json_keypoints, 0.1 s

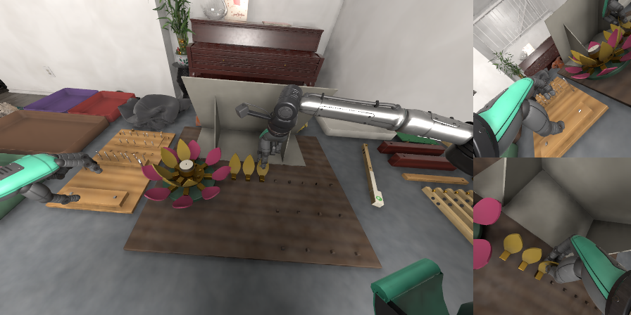R 476 -234 56, -38 14 -92, 86 -30 -40, 0, tips 15 39 124, 24 52 126, 5 52 125, -10 40 59, -21 40 54. L 491 239 96, 33 -26 -91, -71 57 -42, 58, tips 15 -10 124, 24 -84 125, 6 -83 126, -10 -41 66, -21 -39 60. Base. Camera 173 -27 428, 66 -25 -70, -29 -95 6
{"right": {"points": [520.7, -250.3, 166.1, 467.0, -230.7, 60.1, 484.3, -236.8, 52.1], "thumb": [14.6, 39.5, 123.8], "index": [24.5, 51.8, 125.7], "middle": [4.9, 52.1, 124.8], "ring": [-9.6, 40.1, 59.2], "little": [-21.0, 39.5, 53.6]}, "left": {"points": [451.2, 270.7, 204.9, 463.1, 261.6, 79.6, 518.6, 217.0, 112.6], "thumb": [15.5, -10.1, 124.2], "index": [23.5, -83.7, 125.5], "middle": [6.1, -83.4, 125.5], "ring": [-10.0, -40.6, 66.0], "little": [-21.1, -39.0, 59.9]}, "base": [0.0, 0.0, 0.000]}

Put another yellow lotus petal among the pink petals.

{"right": {"points": [520.7, -251.2, 168.7, 466.9, -231.6, 62.7, 484.2, -237.7, 54.7], "thumb": [19.7, 73.6, 105.0], "index": [19.2, 33.7, 117.1], "middle": [5.0, 37.0, 115.9], "ring": [-9.7, 41.0, 57.1], "little": [-20.9, 40.4, 52.2]}, "left": {"points": [451.1, 270.7, 204.9, 462.9, 261.7, 79.5, 518.6, 216.9, 112.7], "thumb": [15.8, -10.2, 124.3], "index": [23.5, -84.6, 125.5], "middle": [6.1, -83.6, 125.5], "ring": [-10.0, -40.9, 65.9], "little": [-21.6, -39.6, 59.2]}, "base": [0.2, 0.0, 0.000]}
